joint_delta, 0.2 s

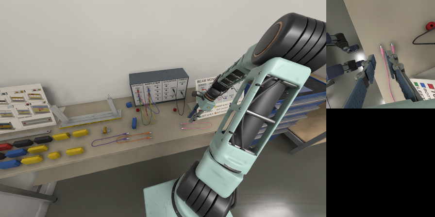R joints 55 33 22 109 11 49 -124, 420 -178 124, 7 37 -93, 99 -17 1, 28. Torso joints 419. Base. Head -14 46. Camera -2 115 706, 68 -17 -72, -25 -97 0

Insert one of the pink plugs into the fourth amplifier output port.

R476537494430489525523500 B500500500 E500500
